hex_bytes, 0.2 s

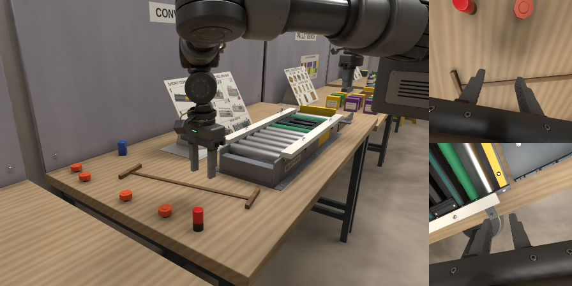R 554 167 1243, 0 100 0, 73 0 68, 30. L -27 305 680, 1 100 0, -72 1 69, 51. Base. Camera 1214, 0 33 95, 100 -1 0

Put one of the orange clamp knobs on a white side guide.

800800800800800800BB1ABC8478937FE7FD83E8A6800800800
